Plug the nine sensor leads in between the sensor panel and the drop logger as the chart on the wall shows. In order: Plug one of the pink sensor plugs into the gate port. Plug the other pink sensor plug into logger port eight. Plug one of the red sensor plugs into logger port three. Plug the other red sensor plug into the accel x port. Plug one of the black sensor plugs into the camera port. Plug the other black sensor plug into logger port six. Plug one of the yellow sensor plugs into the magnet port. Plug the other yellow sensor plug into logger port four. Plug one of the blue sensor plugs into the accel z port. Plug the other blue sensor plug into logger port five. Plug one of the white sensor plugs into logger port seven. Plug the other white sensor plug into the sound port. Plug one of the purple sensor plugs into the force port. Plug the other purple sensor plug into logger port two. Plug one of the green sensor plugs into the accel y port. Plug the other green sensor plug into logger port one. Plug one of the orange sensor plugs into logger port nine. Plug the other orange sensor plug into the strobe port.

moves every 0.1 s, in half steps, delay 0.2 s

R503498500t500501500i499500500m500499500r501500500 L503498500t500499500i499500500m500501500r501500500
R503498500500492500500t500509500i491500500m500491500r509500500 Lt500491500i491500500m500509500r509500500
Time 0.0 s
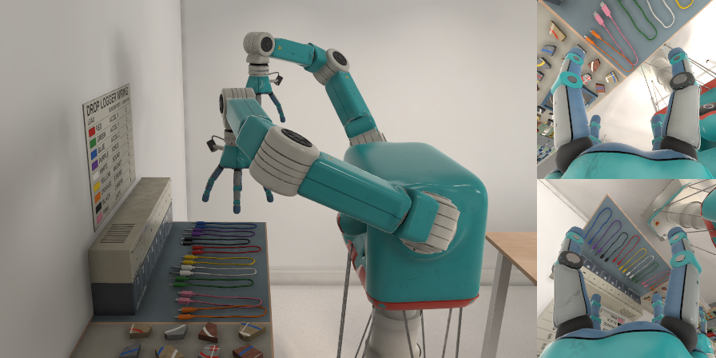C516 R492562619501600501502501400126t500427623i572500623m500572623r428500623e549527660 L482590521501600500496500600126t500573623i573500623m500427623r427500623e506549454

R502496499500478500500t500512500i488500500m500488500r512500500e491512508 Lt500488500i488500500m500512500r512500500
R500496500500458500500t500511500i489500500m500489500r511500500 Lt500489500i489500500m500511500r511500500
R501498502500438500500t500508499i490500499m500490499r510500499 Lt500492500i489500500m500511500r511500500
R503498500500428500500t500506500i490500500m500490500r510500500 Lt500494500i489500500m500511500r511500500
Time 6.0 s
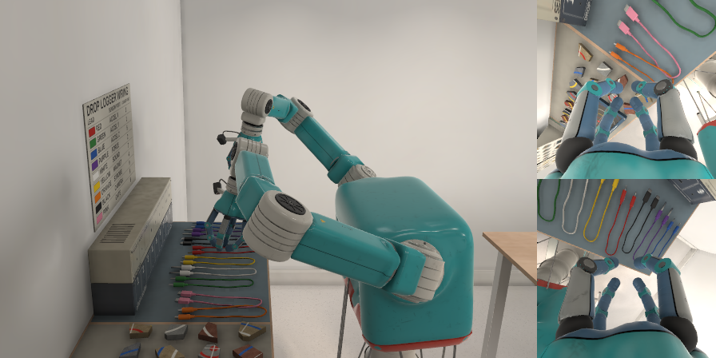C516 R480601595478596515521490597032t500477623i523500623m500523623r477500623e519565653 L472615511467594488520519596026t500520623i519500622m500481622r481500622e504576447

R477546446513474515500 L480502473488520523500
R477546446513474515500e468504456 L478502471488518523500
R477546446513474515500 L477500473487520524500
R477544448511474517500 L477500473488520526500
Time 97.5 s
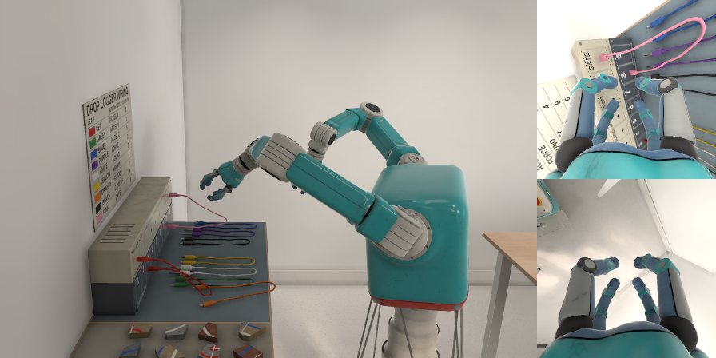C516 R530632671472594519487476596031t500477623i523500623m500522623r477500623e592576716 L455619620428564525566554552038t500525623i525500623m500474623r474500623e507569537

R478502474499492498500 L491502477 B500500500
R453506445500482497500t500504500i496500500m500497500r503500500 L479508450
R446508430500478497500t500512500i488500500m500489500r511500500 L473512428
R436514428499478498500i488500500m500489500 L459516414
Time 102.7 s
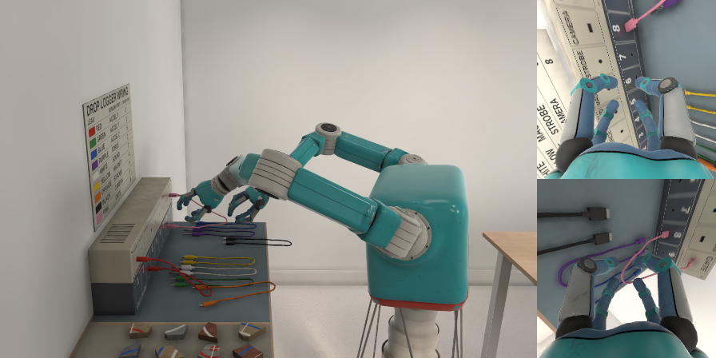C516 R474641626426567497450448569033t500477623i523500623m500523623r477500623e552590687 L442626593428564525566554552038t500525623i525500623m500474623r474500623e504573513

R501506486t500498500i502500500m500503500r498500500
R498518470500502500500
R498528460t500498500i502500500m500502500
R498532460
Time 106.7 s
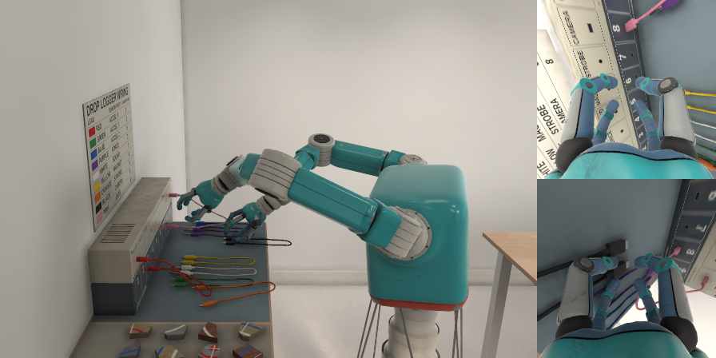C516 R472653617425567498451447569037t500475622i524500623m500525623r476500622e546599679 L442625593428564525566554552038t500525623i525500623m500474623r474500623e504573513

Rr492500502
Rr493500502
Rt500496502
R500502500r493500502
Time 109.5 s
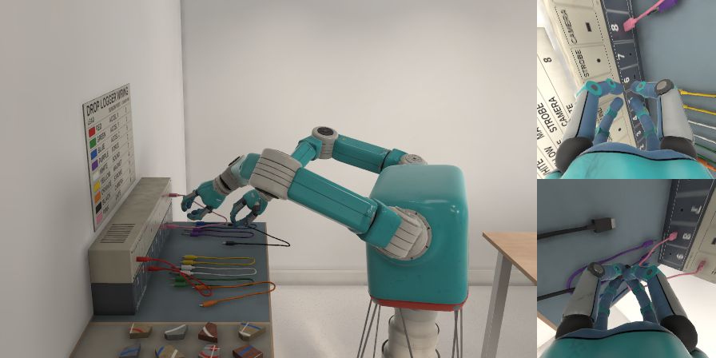C516 R474644624431572503453452574004t500489622i502500617m500506618r481500624e548593682 L444626593427564523564554554023t500519622i516500621m500483621r483500621e504572513

R515482574497518484500 L564524504500468497500t500501500e506488547
R516484578499520483500 L561528504500470497500
R517488585497520481500t500515491i489500492m500485491r529500484e527484532 L558530503499472498500
R517488585496520483500 L556528505499472498500
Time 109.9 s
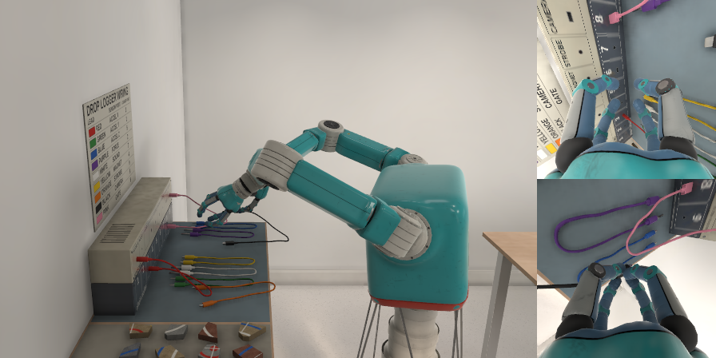C516 R478639643443581513461460583005t500489623i503500618m500507619r480500625e555588691 L458632593425565504550553568032t500523623i523500623m500478623r477500623e505570524

R513490562498516488500m500486491r528500484 L563526512500470497500
R507496530499508493500t500514492i490500493r528500485 L569526520500468497500
R503498510 L571522531499468498500
R503496503502502499500m500487492r527500485 L566516541500474500500
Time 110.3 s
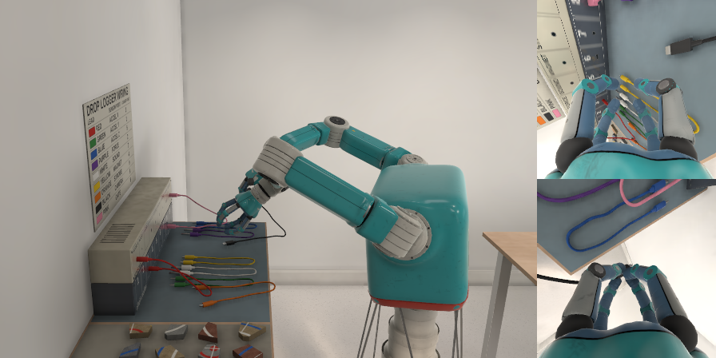C516 R481638656452586516466465587005t500489623i503500618m500507620r480500625e560586697 L472639595427567487534553578032t500523623i523500623m500477623r477500623e506572537

L543508529500486500500
L516502510500494500500
hold
hold
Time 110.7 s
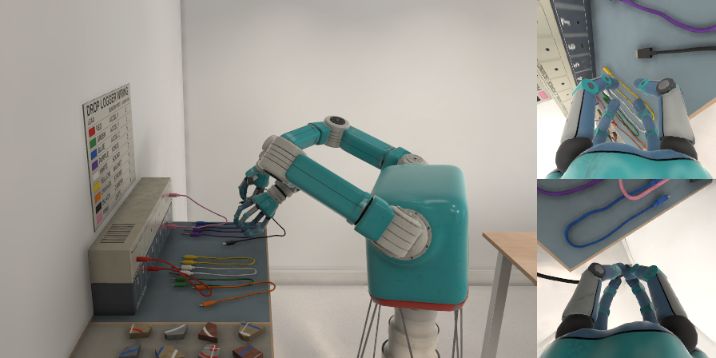C516 R481638657453587517467465588005t500489623i503500618m500507620r480500625e560585696 L481641601429567477524553581032t500523623i523500623m500477623r477500623e509574548

hold
hold
hold
hold
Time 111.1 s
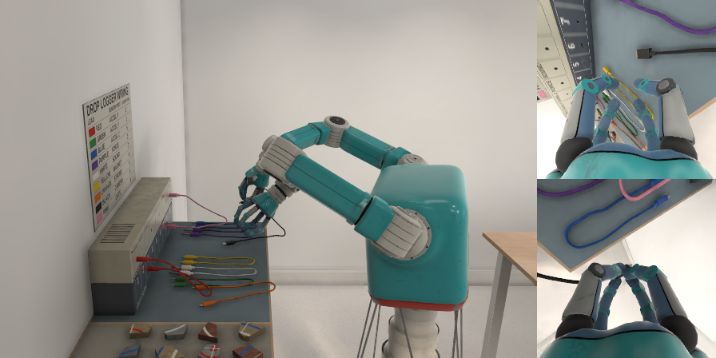C516 R481638657453587517467465587005t500489623i503500618m500507620r480500625e560585696 L481641601429567477523553582032t500523623i523500623m500477623r477500623e509574549

hold
hold
Rt500513492i491500494 L488508513500496500500t500505500i505500500m500495500r495500500
L474518528500492500500
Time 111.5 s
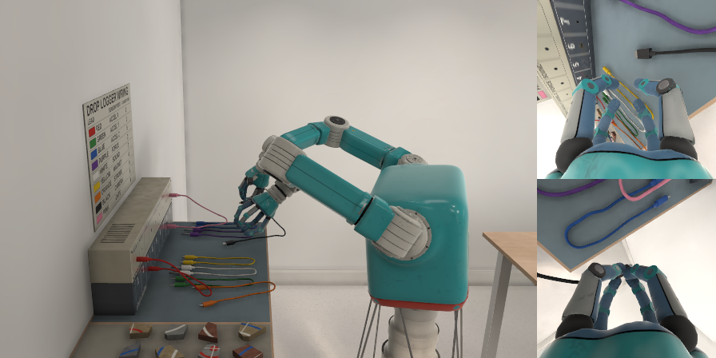C516 R481638657453587517467465587005t500489623i503500618m500507620r480500625e560585696 L481641601429567477523553582032t500523623i523500623m500477623r477500623e509574549

L464526535500490500500
L462528535500488500500
L473528520
L487526506
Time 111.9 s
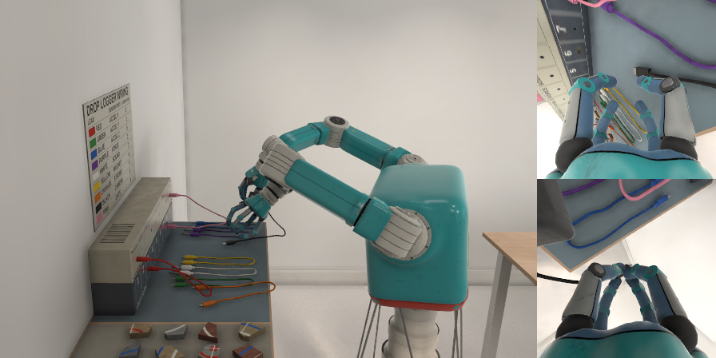C516 R481638657453587517467465587005t500489623i503500618m500507620r480500625e560585696 L474647608431567472517553583042t500528623i527500623m500473623r473500623e509582557

L494522500
L499520498
L502512499
L502504499
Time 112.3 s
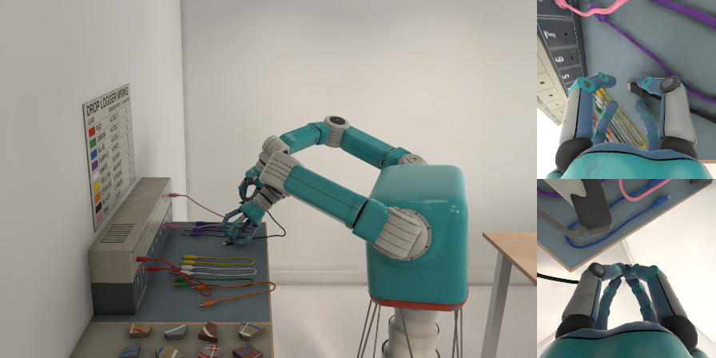C516 R481638657453587517467465587005t500489623i503500618m500507620r480500625e560585696 L471653609431567471516553583041t500527623i528500623m500473623r472500623e509586559

L502504499r499500501
hold
R500498500 Lt500503501
Lr497500501
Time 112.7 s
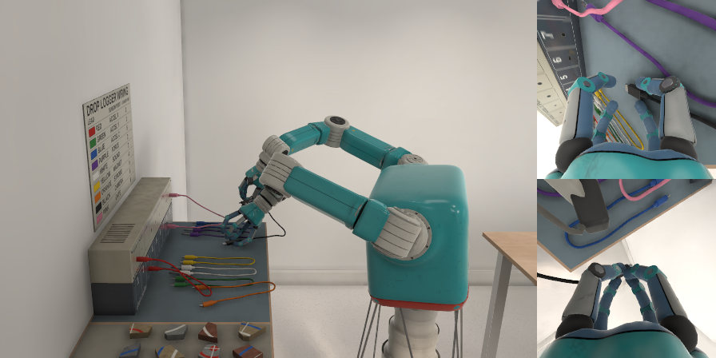C516 R481638657453587517467465587005t500489623i503500618m500507620r480500625e560585696 L471653609431567471516553583040t500526622i528500623m500473623r474500622e509587559

L500504497
L500508497t500504502
L500512497t500499501i496500500m500504500r502500501
L500514497t500490501i488500500m500511500r510500501
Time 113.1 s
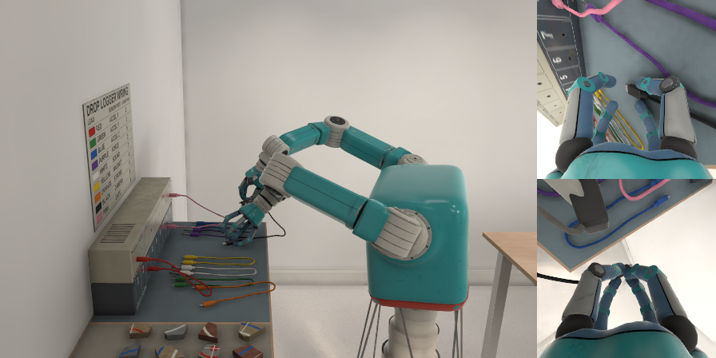C516 R481638657453587517467465587005t500489623i503500618m500507620r480500625e560586696 L471653609431567472516553583040t500526622i528500623m500473623r474500623e509587559

Lt500490501m500511500r510500501
L500510497t500491501i488500500m500512500r509500501
Lt500501500r499500500
Lt500488493i483500490m500517490r519500489
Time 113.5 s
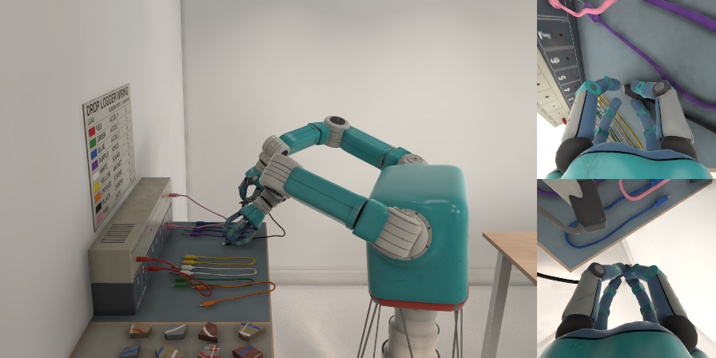C516 R481638657453587517467465587005t500489623i503500618m500507620r480500625e560586696 L472654609431567472516553583023t500517623i519500623m500481623r482500623e509587559

Lt500475482i469500474m500530474r535500472
Lt500468474i464500461m500535462r542500459
Li471500470m500529470r541500460
Lt500470476i474500474m500527474
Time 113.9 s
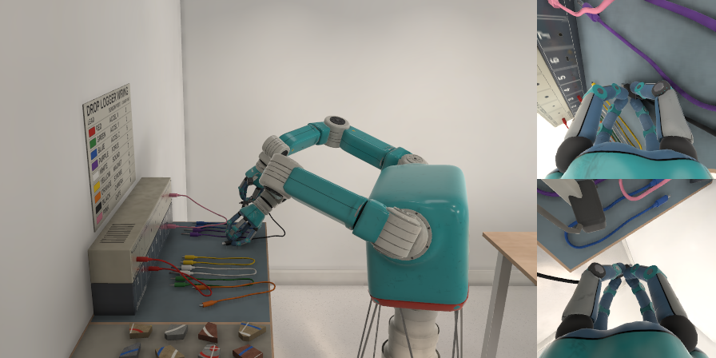C516 R481638657453587517467465587005t500489623i503500618m500507620r480500625e560586696 L472655609431567471516553583008t500516622i504500616m500494617r484500622e509587559

Lt500472478
hold
hold
R489478509 L503492497
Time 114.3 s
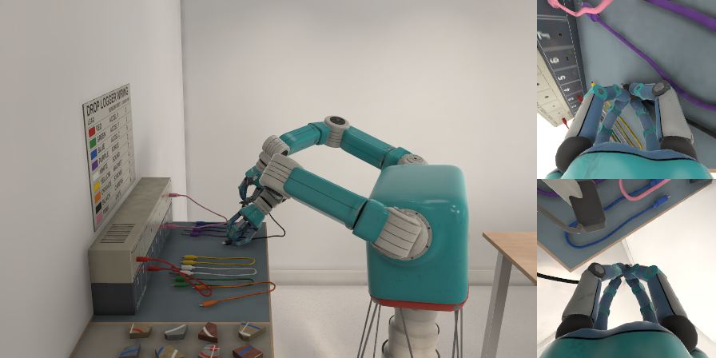C516 R481638657453587517467465587005t500489623i503500618m500507620r480500625e560586696 L472654609431567471516553583006t500514621i504500615m500495616r484500622e509587559

R477456519 L504476499
R472440526 L501456504t500474481i476500478m500525477r540500464
R471432527 L496446511t500479487i482500486m500519485r535499473
R470436526 L484438521t500485492i488500492m500513492r528499481
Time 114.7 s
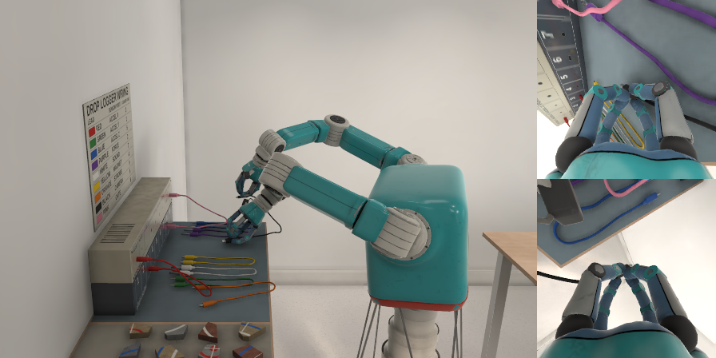C516 R477632660453587517467465587005t500489623i503500618m500507620r480500625e560584696 L472651609431567471517553583006t500514620i504500615m500495616r483500622e509586559

R474448522 L476434531t500489495i494500496m500507496r523499486
R486468512 L478444529m500508495r524499485
R498486504 L481458521t500487493i493500495r524499485
L491476511i492500495r523499486
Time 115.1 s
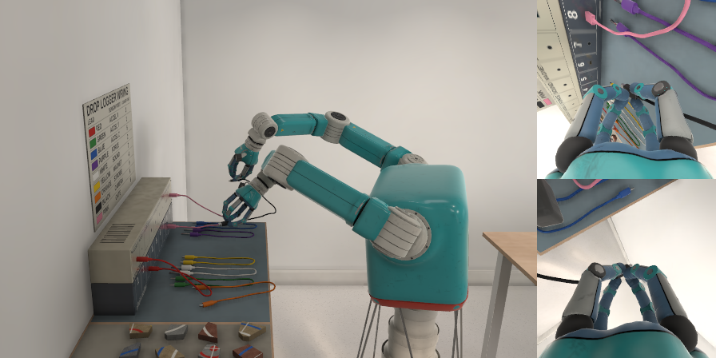C516 R471620665453587517467465588005t500489623i503500618m500507620r480500625e559581693 L468639614431567471517553583009t500516622i505500617m500494617r483500622e512582560

Lr523499486
Lr523499486
Lr524499486
Lr524499486 B500500501
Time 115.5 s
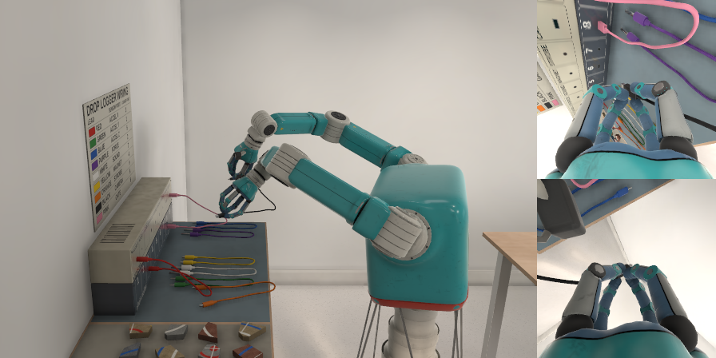C516 R471619665453587517467465587005t500489623i503500618m500507620r480500625e559580692 L466635617431567471517553583009t500516622i505500617m500494617r483500622e513581562

Lr524499486 B504500511
Lr524499485 B511500528
R497500497 L497500497r524499485 B517501545
L496500495502498499500r524499485 B521503553
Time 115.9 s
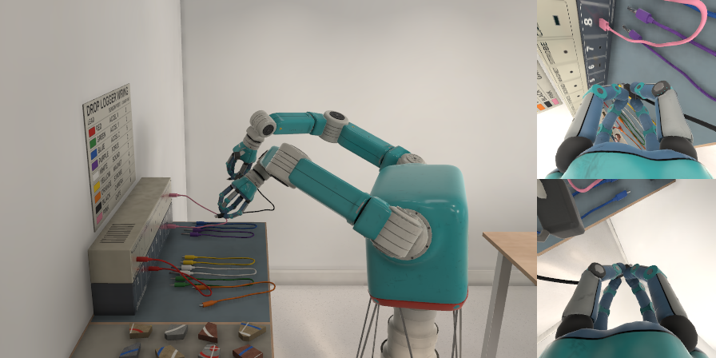C516 R468619663452586516465465587005t500489623i503500618m500507620r480500625e557580692 L464634614432566470515553584009t500516622i505500617m500494617r483500622e513581562

R497498497 Lr524499485 B522505550
Lr524498485 B519507533
L503498503r524498485 B513509512
R508496506 L505496506r524498485
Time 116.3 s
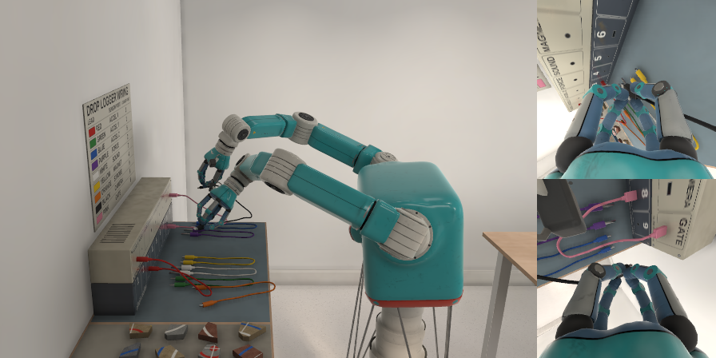C516 R446619638451587507449465579005t500489623i503500618m500507620r480500625e529581684 L451635590439567457498552585009t500516622i505500617m500494617r483500622e509581548

R508494504 L508494504r524498485
Lr524498485
Lr524498485
L499498498r524498485
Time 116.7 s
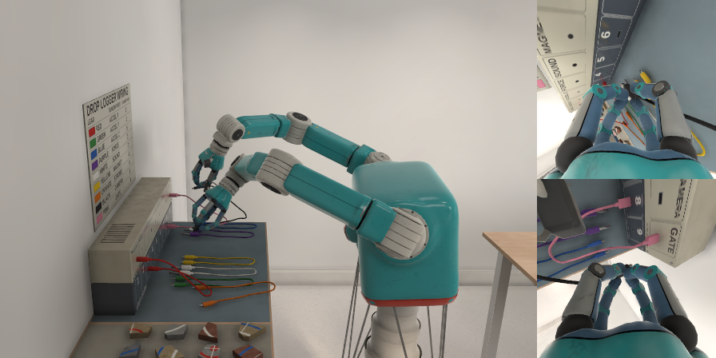C516 R444619639450587507449465579005t500489623i503500618m500507620r480500625e524580684 L449635590439567457498552585009t500516622i505500617m500494617r483500622e507581547

Lr524498485
Lr524498485
Lr524498485
Lr524498485
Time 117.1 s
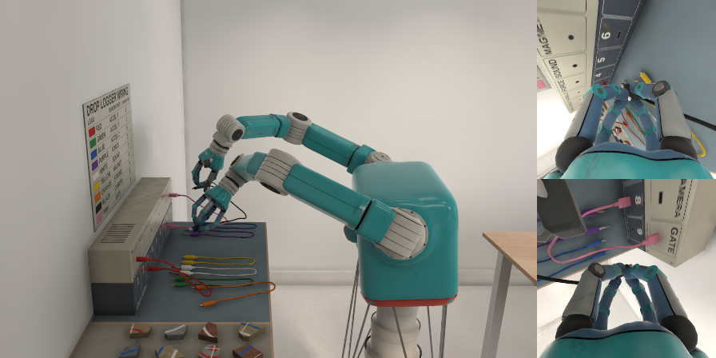C516 R444619639450587507449465579005t500489623i503500618m500507620r480500625e524581684 L449635590439567457498552585009t500516622i505500617m500494617r483500622e507581548

Lr524498485
Lr524498485 B500500500
Lr524498485
Lr524498485
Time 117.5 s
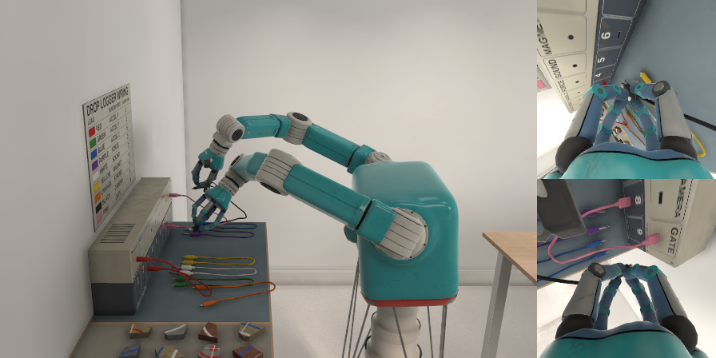C516 R444619639450587507449465579005t500489623i503500618m500507620r480500625e524581684 L449635591439567458498552585009t500516622i505500617m500494617r483500622e506581548

Lr524498485
Lr524498485
Lr524498485
Lr524498485
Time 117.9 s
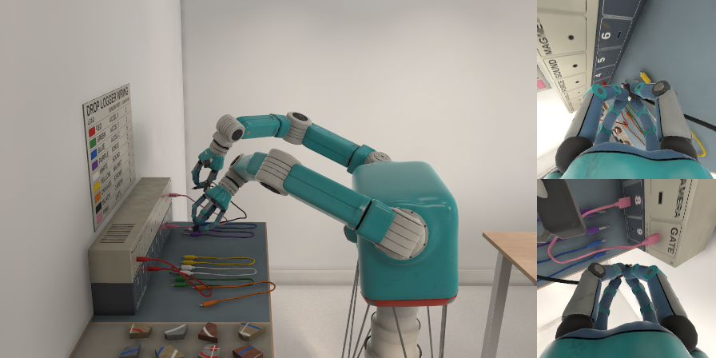C516 R444619639450587507449465579005t500489623i503500618m500507620r480500625e524581684 L449635591439567457498552585009t500516622i505500617m500494617r483500622e507581548

R503498500500500503500 L502496499500502500500r524498485
R508504501501496507500 L499492498500508500500r524498485
R518512503502492514500 L496488501500514500500r524498485
R525518502502488524500 L493484501500522500500r524498485
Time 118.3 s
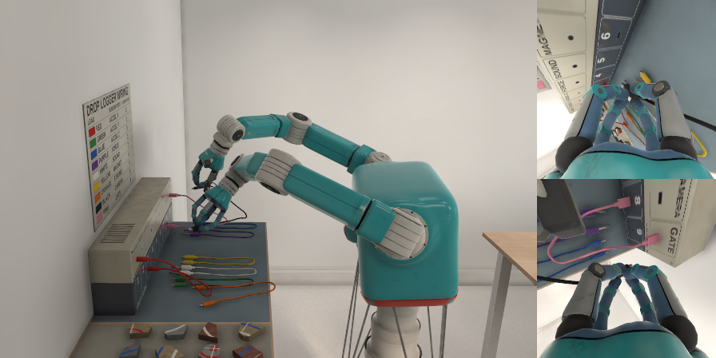C516 R444620639448585507449463578005t500489623i503500618m500507620r480500625e525581686 L448635590438567459501552585009t500516622i505500617m500494617r483500622e506581547

R529520504502484530500 L487480500502530499500r524498485
R528520502502484527500 L485478497502536499500r524498485
R523518502501488520500 L483478499500536500500r524498485
R514510498500492513500 L483478499499536498500r524498485
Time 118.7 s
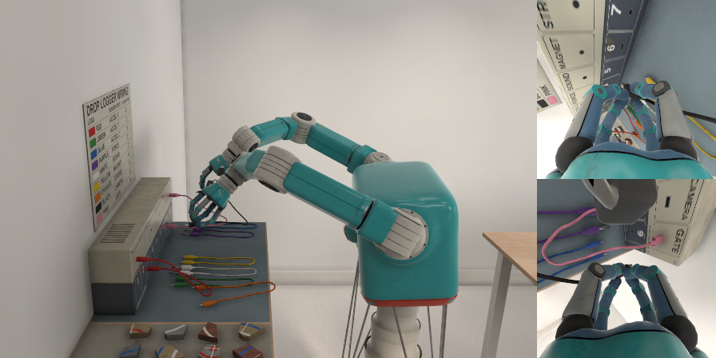C516 R450625640432573502450452572005t500489623i503500618m500507620r480500625e530583697 L445631591431568474519552583009t500516622i505500617m500494617r483500622e505577539

R508502501500496506500 L484478500500536497500r524498485
R504498499 L483480499502530499500r524498485
L486488499502522499500r524498485
L492512499500514500500r524498485
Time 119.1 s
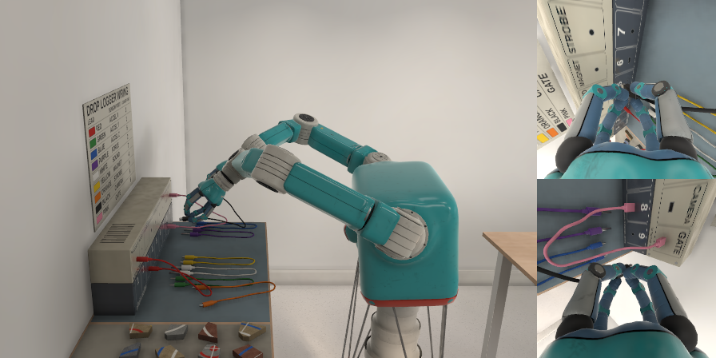C516 R451626640428569499450449570005t500489623i503500618m500507620r480500625e532584700 L442628591428569490539551576009t500516622i505500617m500494617r483500622e504575531

L494536500r524498485
L494564500r524497485
L494578500r524497485
L489560499t499487493r524497485
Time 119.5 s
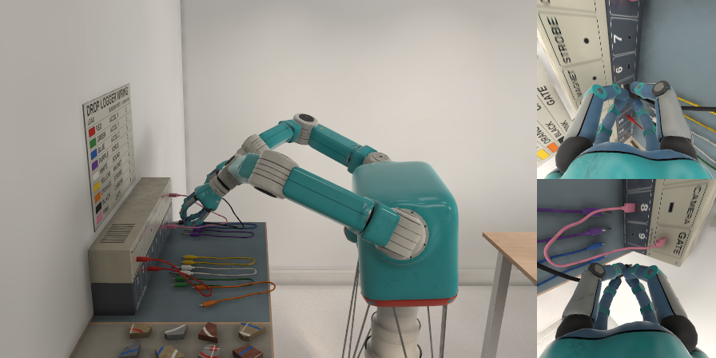C516 R451626640428569499450449570005t500489623i503500618m500507620r480500625e532584700 L439635591427569496545551573009t500516622i505500617m500494617r483500622e502579528

L483532499r524497485
L480518498r524497485
L482512500r524497485
L489504499r524497484
